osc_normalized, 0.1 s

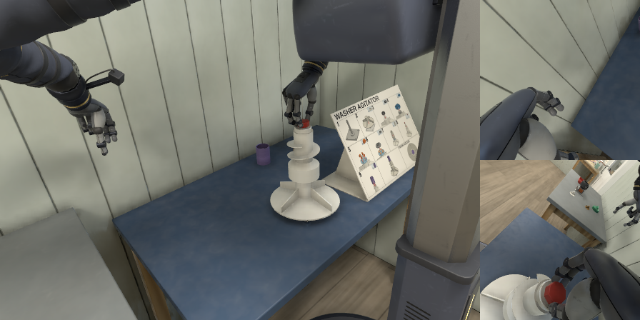R 309 -133 287, 0 0 -100, 10 99 0, 26, tips 10 22 124, 23 62 125, 6 63 125, -10 43 55, -22 42 51. L 558 330 322, 0 0 -100, -87 50 0, 68, tips 15 -5 124, 24 -88 125, 6 -88 125, -10 -40 66, -21 -39 60. Base. Camera -217 512 587, 71 -55 -44, -65 -75 -11

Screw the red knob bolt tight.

[0.002, 0.001, 0.006, 0.014, 0.002, -0.097, 0.78, 0.008, 0.007, -0.006, 0.000, 0.000, 0.000, 0.000, 0.000, 0.000, 0.000, 0.000, 0.000, 0.000, 0.000, 0.000, 0.000, 0.000, 0.000, 0.000, 0.000, 0.000, -0.41, 0.000, 0.000, 0.000, 0.000, 0.000, 0.000, 0.000, 0.000, 0.000, 0.000, 0.000, 0.000, 0.000, 0.000, 0.000, 0.000, 0.000, 0.000]
